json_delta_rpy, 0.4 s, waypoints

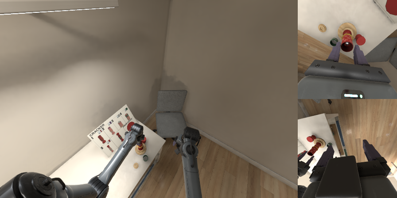R 541 21 319, 0 0 -100, 0 -100 0, 94. L 435 318 183, 0 0 -100, 91 42 0, 42. Base. Camera 224 50 1027, 55 43 -71, 62 -78 0

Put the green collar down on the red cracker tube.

{"left": {"position": {"x": -2.7, "y": -11.3, "z": 7.0}, "rotation": {"roll": 0.0, "pitch": 0.1, "yaw": 0.4}, "grip": 0.55}, "base": {"forward": 0.4, "left": 0.0, "turn_left": 0.0}}
